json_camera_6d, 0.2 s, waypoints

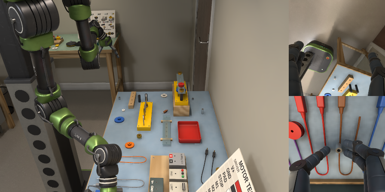R -113 428 907, 5 86 51, -1 -51 86, 26, tips 0 -22 146, 12 20 146, -12 21 147. L -261 -274 1785, 5 86 51, 96 -17 20, 126, tips 0 75 145, 12 -74 147, -12 -74 147. Base. Camera 851, -5 -86 -51
{"right": {"position": [-0.113, 0.428, 0.907], "rotation": [-0.999, 0.050, 0.012, -0.015, -0.510, 0.860], "gripper": 0.026, "thumb": [0.000, -0.022, 0.146], "index": [0.012, 0.020, 0.146], "middle": [-0.012, 0.021, 0.147]}, "left": {"position": [-0.261, -0.274, 1.785], "rotation": [-0.264, -0.480, 0.837, 0.963, -0.173, 0.204], "gripper": 0.126, "thumb": [0.000, 0.075, 0.145], "index": [0.012, -0.074, 0.147], "middle": [-0.012, -0.074, 0.147]}, "base": [0.000, 0.000, 0.000]}

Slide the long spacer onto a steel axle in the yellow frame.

{"right": {"position": [-0.113, 0.428, 0.907], "rotation": [-0.999, 0.050, 0.012, -0.015, -0.510, 0.860], "gripper": 0.024, "thumb": [0.000, -0.020, 0.146], "index": [0.012, 0.019, 0.146], "middle": [-0.012, 0.018, 0.147]}, "left": {"position": [-0.261, -0.274, 1.785], "rotation": [-0.264, -0.481, 0.836, 0.963, -0.173, 0.204], "gripper": 0.126, "thumb": [0.000, 0.075, 0.145], "index": [0.012, -0.074, 0.147], "middle": [-0.012, -0.074, 0.147]}, "base": [0.000, 0.000, 0.000]}
